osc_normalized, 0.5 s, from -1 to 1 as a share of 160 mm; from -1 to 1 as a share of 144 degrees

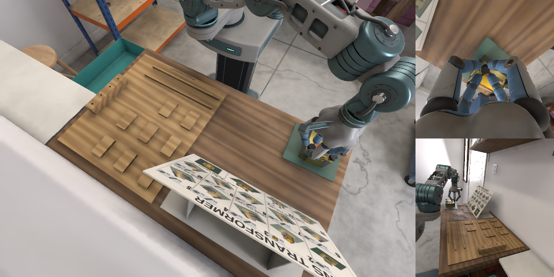R 409 489 98, 0 0 -100, -100 8 0, 26, tips 0 -22 157, 22 0 158, 0 22 158, -22 0 157. Base. Camera 758 335 617, -37 -21 -91, -51 86 1

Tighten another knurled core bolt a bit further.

[-0.001, -0.004, -0.031, -0.001, -0.002, 0.293, 0.68, 0.000, 0.000, 0.000, 0.000, 0.000, 0.000, 0.000, 0.000, 0.000, 0.000, 0.000, 0.000, 0.000, 0.000, 0.000]
